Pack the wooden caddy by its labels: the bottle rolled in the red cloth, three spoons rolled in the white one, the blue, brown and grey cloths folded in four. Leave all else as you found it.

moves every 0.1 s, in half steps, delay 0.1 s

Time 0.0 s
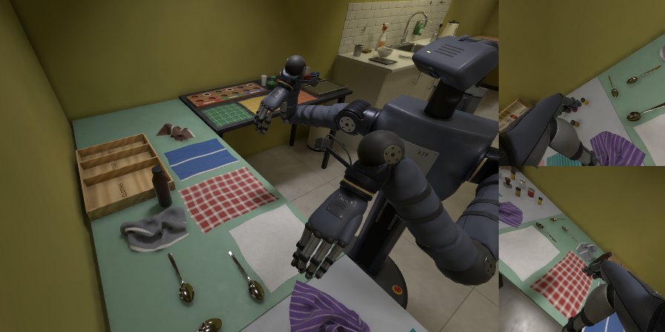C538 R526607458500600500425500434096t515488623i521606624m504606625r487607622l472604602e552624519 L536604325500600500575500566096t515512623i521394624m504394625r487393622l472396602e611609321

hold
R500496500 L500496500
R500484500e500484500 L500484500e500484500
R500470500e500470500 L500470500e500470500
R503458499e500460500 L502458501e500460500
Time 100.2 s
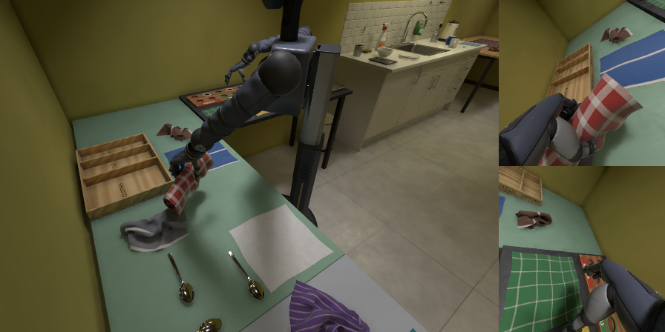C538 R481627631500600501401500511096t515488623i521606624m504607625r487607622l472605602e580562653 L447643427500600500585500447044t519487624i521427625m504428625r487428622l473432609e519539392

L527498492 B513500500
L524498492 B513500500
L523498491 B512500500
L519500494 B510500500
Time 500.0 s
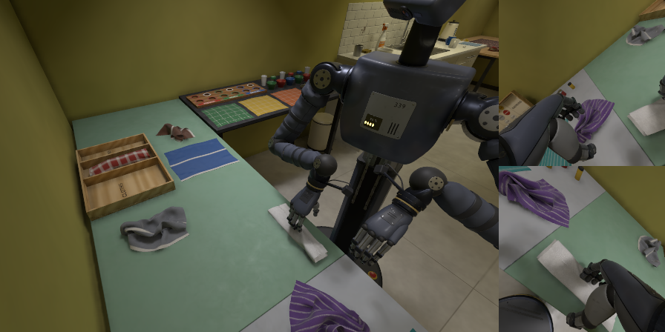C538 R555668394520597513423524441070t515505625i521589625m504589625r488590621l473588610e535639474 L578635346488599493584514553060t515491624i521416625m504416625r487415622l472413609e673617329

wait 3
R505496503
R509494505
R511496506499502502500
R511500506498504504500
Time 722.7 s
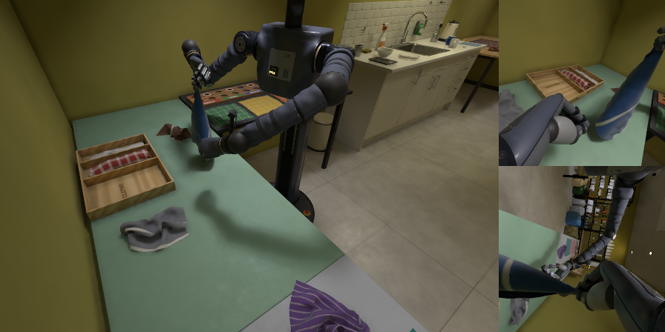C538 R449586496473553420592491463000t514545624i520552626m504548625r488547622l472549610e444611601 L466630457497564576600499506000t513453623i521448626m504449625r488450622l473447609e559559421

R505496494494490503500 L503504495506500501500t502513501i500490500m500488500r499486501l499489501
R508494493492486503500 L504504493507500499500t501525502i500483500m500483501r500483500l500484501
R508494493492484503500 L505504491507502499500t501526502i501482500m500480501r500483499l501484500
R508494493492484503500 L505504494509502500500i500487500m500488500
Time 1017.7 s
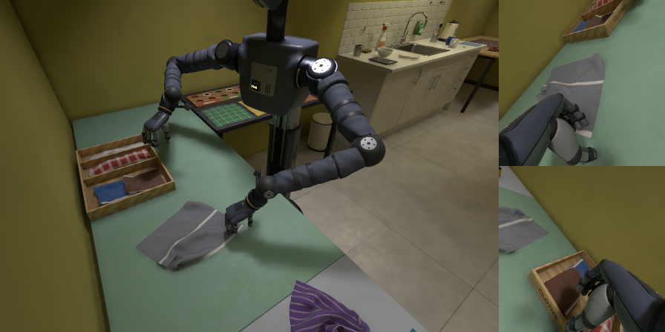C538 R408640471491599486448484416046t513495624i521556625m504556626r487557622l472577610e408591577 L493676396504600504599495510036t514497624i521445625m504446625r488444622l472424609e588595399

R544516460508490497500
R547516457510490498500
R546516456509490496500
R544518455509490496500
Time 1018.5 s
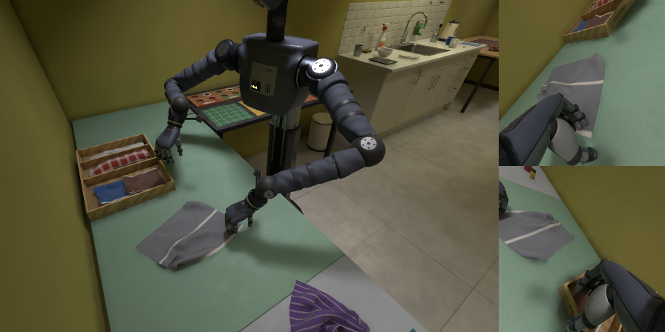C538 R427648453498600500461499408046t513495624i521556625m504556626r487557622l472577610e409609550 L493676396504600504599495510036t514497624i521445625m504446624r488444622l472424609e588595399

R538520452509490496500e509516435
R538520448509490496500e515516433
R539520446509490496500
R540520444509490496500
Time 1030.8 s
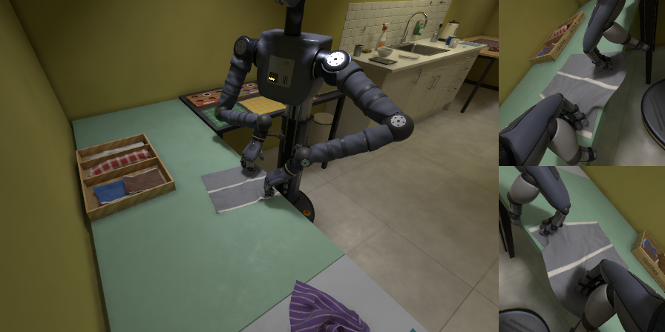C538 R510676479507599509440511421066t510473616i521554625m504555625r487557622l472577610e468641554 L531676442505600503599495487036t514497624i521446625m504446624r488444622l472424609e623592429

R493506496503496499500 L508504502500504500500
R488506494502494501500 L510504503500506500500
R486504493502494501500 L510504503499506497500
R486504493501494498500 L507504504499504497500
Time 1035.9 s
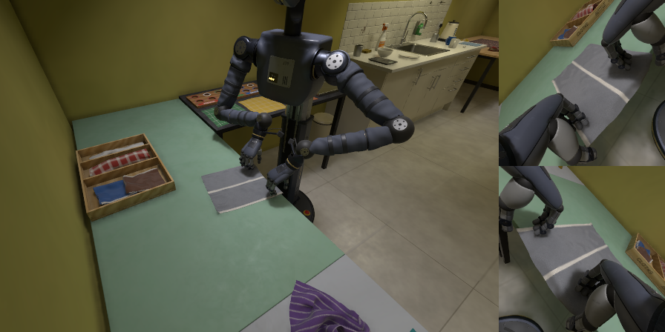C538 R509674480504600503440505420042t513499624i521555625m504556625r487557622l472577610e468641557 L532674444505600503598495520037t514497624i521445625m504445625r488444622l472424609e627596433

R509500491500494500500 L502500496
R507500495498494499500 L501502498
R504502497 L501504498500502500500
R502506501500498500500 L500504500
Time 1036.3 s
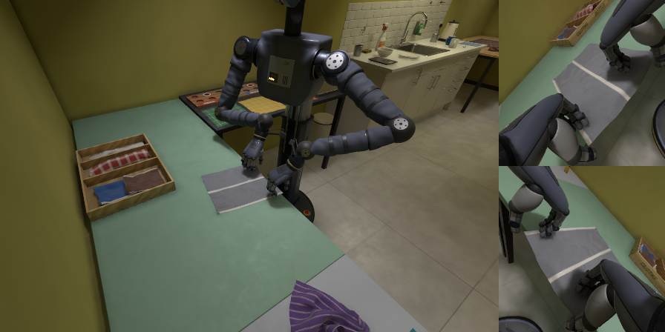C538 R511675479504600503443505418042t513499624i521555625m504556625r487557622l472577610e468641556 L532675443505600503598495519037t514497624i521445625m504445625r488444622l472424609e627595433

R502506501 L500504500
R500506500 L500506500
R500504500
hold
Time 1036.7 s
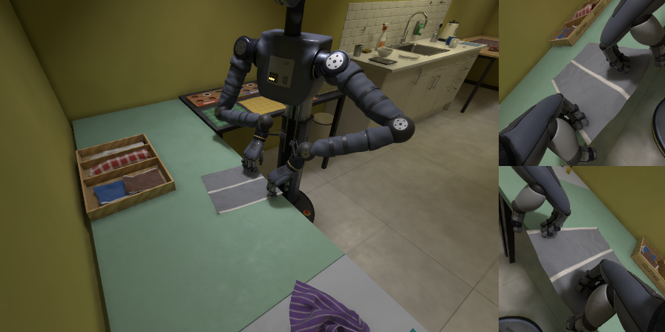C538 R511676479504600503444505418042t513499624i521555625m504556625r487557622l472577610e468641556 L532676443504600503598495519037t514497624i521445625m504445625r488444622l472424609e627596433

hold
hold
L500502500
R500502500 L500504500
R500504500
L502504501
R500504500
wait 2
R502504501 L502504501500500500500
R502504501498498504500 L504504502497500505500
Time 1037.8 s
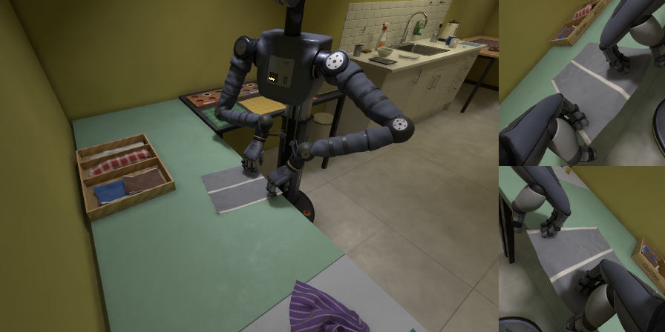C538 R511676478504600503444504418041t513499624i521555625m504555625r487557622l472577610e468641556 L532676443504600503598496519036t514497624i521445625m504446625r488444622l472424609e627596433

R503504504495498509500 L505506503495500509500
R504504505493500514500 L506504505491498513500
R505504503491500518500 L508504506489498517500
R505504503488500519500 L509506505489500517500
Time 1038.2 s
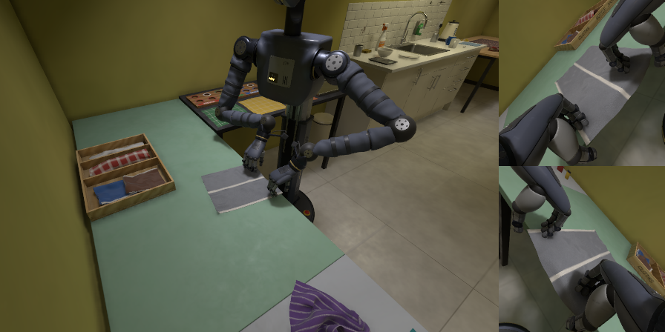C538 R512676479494600497444494417042t513498624i521555625m504555625r487557622l472577610e470642556 L533676443494600496598507519037t514497624i521445625m504445625r488444622l472424609e632597437

R503504504488500519500 L507506504489500517500
R503504504488500519500 L505504503488500519500
R504504502488500519500i500501501 L505504503488500519500
R504506502488500519500i500502501 L505506503488500519500
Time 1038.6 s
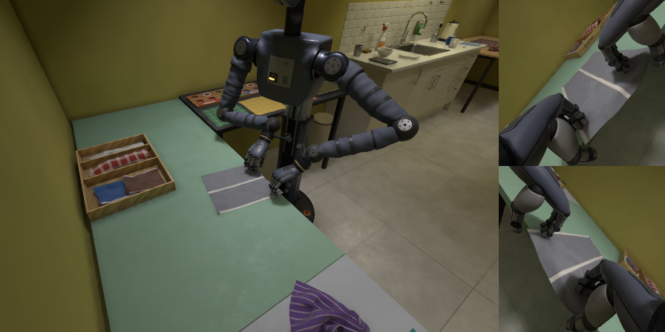C538 R512676479481597487446479418042t513498624i521555625m504556625r487557622l472577610e472642556 L533676444480597487596522518037t514497624i521445625m504445625r488444622l472424609e637599442

R503504504488500519500i500503501 L505506503488500519500
R503504504490500520500i501504501 L505506503488500519500
R502504501490500520500i501504501 L504504505488500519500
R504504502489500517500i501501500 L504504505488500519500
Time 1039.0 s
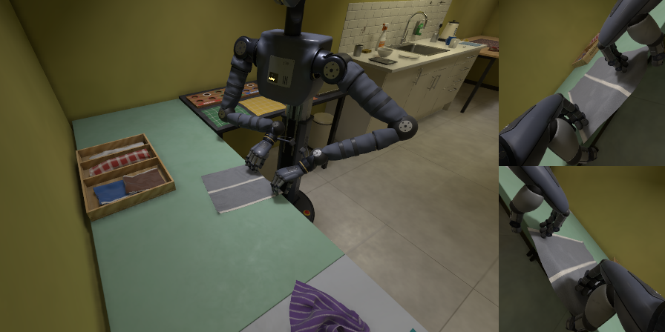C538 R512677479465591478451462421043t513498624i522558626m504556625r487557622l472577610e474643556 L534677444465591478591538514037t514497624i521444625m504445625r488444622l472424609e643604451

R504504502489500517500i500499499 L504504502488498519500
R502504501488500519500i499497499 L503504504488498519500
R504504502488500519500 L500506504487500520500
R504504502488500519500 L504508502486502518500
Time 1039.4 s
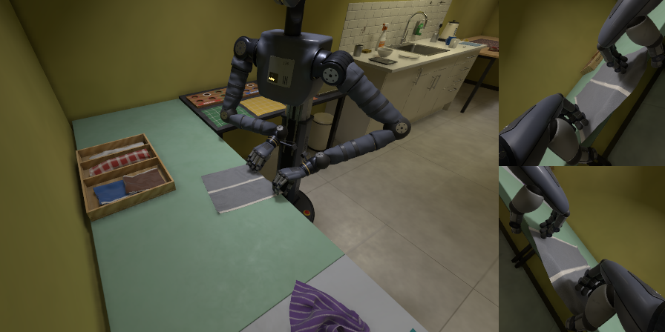C538 R512677479455584471456451425043t513498624i521557626m504556625r487557622l472577610e476644555 L533677444453583471585551511037t514497624i521444625m504445625r488444622l472424609e648616473

R503504504488500519500 L511512501488500514500
R502504505488500519500 L515514501487496516500
R501506503489500517500 L508510502486498518500
R501506498490500515500 L501506498489500517500
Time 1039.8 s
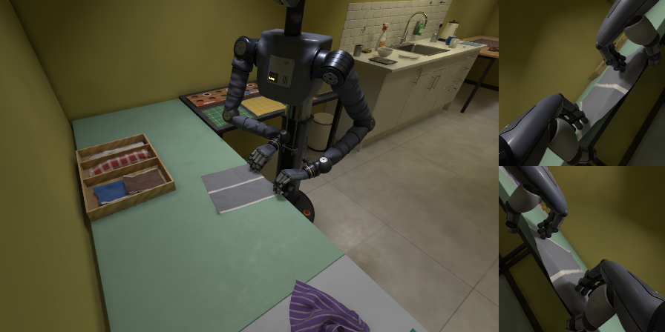C538 R512678480443574464464438430042t513498624i521556625m504556625r487557622l472577610e479644554 L535678445444574464578562506040t514497624i521440627m504444625r488444622l472424609e634632514

R502506496493500514500 L500502496491500513500
R503506499495500509500 L499502497493500510500
R500504500497500505500 L498502499495500506500
hold
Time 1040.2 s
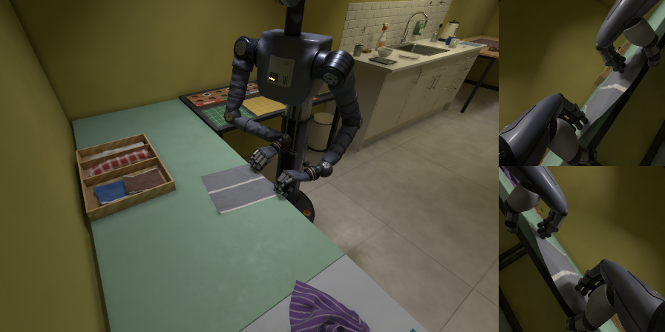C538 R513678480438567460469432433043t513498624i521557626m504556625r487557622l472577610e481645554 L536678445438567460573569503039t514497624i521440626m504444625r488444622l472424609e628634521

hold
R498502499500500500500 L496500495
R498504499499502497500
R496504498497504496500
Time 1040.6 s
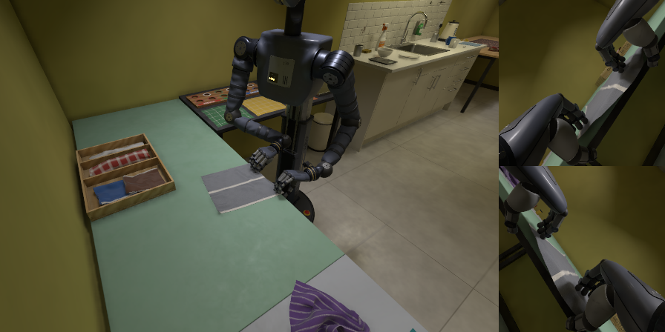C538 R513678479438567460469432434043t513498624i521557626m504556625r487557622l472577610e481645554 L536678445438567460573569503039t514497624i521440626m504444625r488444622l472424609e628634521

R495504497497506494500
R492504494496508491500
R490504493495510493500
R489504494492510494500
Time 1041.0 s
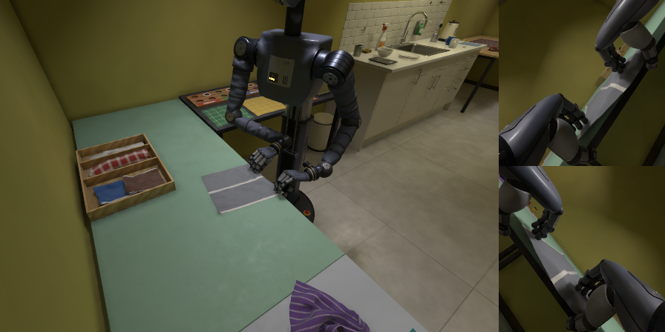C538 R512678479439568460462431439043t513498624i521557626m504556625r487557622l472577610e483645554 L535678445438567460573569503039t514497624i521440626m504444625r488444622l472424609e628634521

R491504495491508495500
R492504494492508498500
R492504494494508499500
R494504495496506498500
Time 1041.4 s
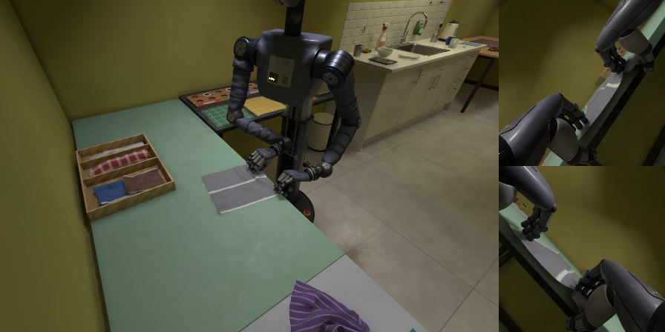C538 R510678478438567459457427446043t513498624i521557626m504556625r487557622l472577610e485645553 L535678445438567460573569503039t514497624i521440626m504444625r488444622l472424609e628634521

R495504497
hold
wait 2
Lt503480500
Lt503481501
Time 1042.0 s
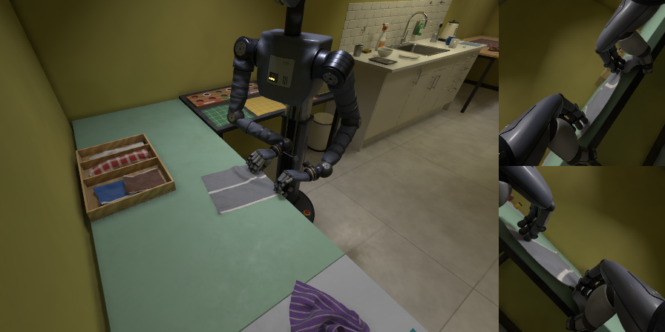C538 R510678477438567459456427447043t513498624i521557626m504556625r487557622l472577610e485645553 L535678445438567460573569503035t514493624i521440626m504444625r488444622l472424609e628634521

Lt503482500
Lt501490500
hold
hold
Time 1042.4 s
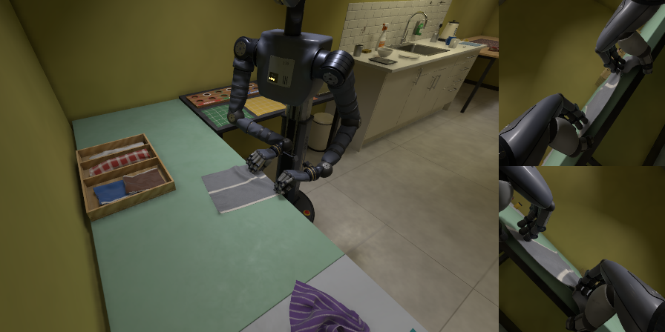C538 R510678477438567459456427447043t513498624i521557626m504556625r487557622l472577610e485645553 L535678445438567460573569503016t517473625i521440626m504444625r488444622l472424609e628634521

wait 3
R500504500 L497500496
R502504501e508504511 L499502497
R503504504e511504517 L501502498
R503504504e511504517 L502502501
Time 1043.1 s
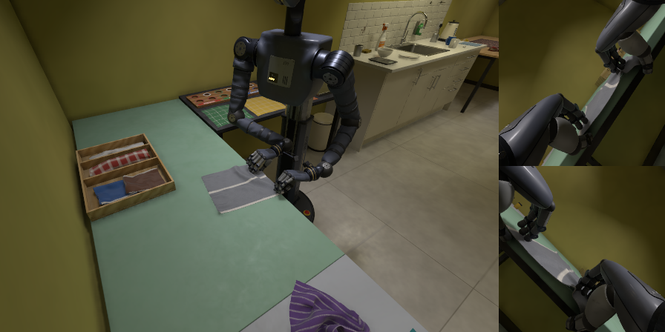C538 R510679478438567460456427447044t513498624i521559626m504556625r487557622l472577610e487646555 L536679445438567460573569503016t517473625i521440627m504444625r488444622l472424609e628634521

R504504502500500500500e512504515
R504504502e510504514 L500502500500500500500
hold
hold
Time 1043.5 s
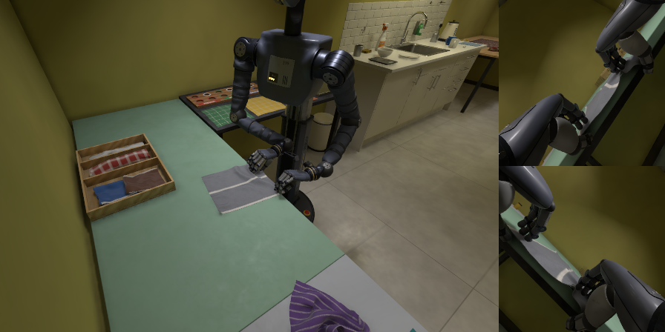C538 R511679478437567459456427448044t513498624i521559626m504556625r487557622l472577610e489647558 L537679446438567460572569503016t517473625i521439627m504444625r488444622l472424609e628634522

hold
Lt501488500
hold
Lt501487499
hold
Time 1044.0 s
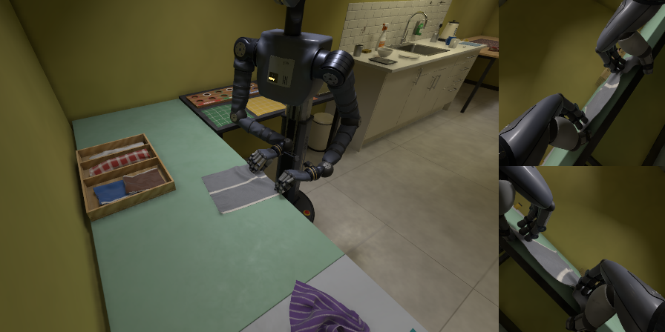C538 R511679478437567459456427448044t513498624i521559626m504556625r487557622l472577610e489647558 L537679446438567460572569503006t518463625i521439627m504444625r488444622l472424609e628634522

hold
hold
hold
hold
R500502500 Lt500499499
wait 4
Rt503516501
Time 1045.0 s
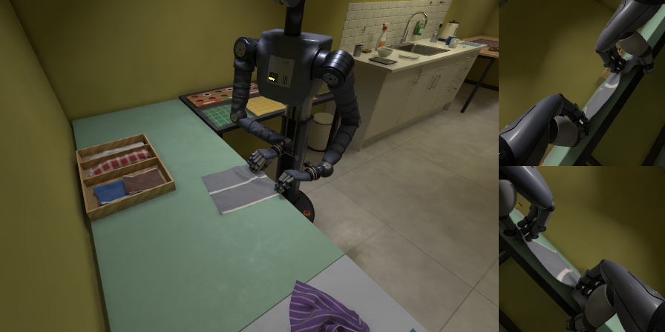C538 R511679478437567459456427448044t513498624i521559626m504556625r487557622l472577610e489647558 L537679446438567460572569503000t518457623i521439627m504444625r488444622l472424609e628634522

Rt503519501
hold
hold
hold
